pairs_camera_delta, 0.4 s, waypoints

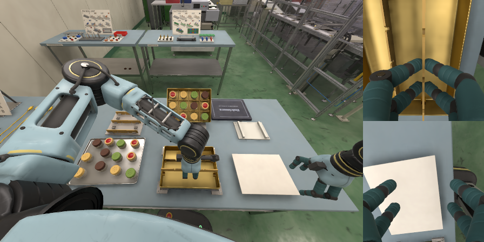R 425 203 420, 0 64 77, -17 76 -63, 70, tips 19 -43 131, 19 43 131, -19 43 131, -19 -43 131. L 32 194 487, 0 64 77, -3 76 -64, 0, tips 19 7 130, 19 -7 130, -19 -7 131, -19 7 131. Base. Head 15 50. Camera 1426, 0 -64 -77

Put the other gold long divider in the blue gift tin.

R: position x=+0 y=+0 z=+0 rotation rx=+0.1 ry=+0.5 rz=+0.2 grip=+1 thumb thumb_x=+0 thumb_y=+0 thumb_z=-1 index index_x=+0 index_y=+0 index_z=+0 middle middle_x=+0 middle_y=+0 middle_z=+0 ring ring_x=+0 ring_y=+0 ring_z=+0 | L: position x=+1 y=+21 z=+24 rotation rx=+0.0 ry=-0.3 rz=-0.2 thumb thumb_x=+0 thumb_y=-11 thumb_z=-6 index index_x=+0 index_y=+17 index_z=-9 middle middle_x=+0 middle_y=+17 middle_z=-10 ring ring_x=+0 ring_y=-17 ring_z=-9 | base forward=+0 left=+0 turn_left=+0.0 | head pan=-0.3 tilt=+0.1
